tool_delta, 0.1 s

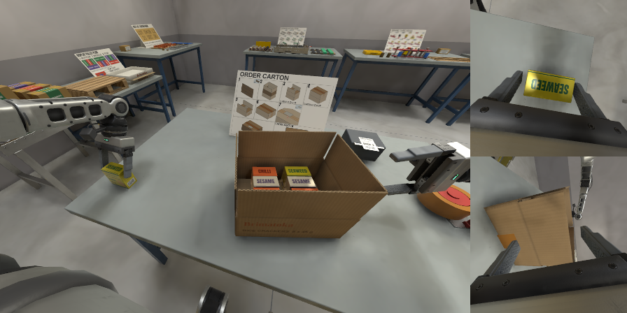R 351 274 238, -97 24 2, -24 -97 0, 110. L -399 385 359, -16 88 -45, -94 0 33, 90. Base. Head 18 42. Camera 451, 0 67 74, 100 0 0

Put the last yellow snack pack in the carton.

R500500500 L499500501500499500500 B500500500
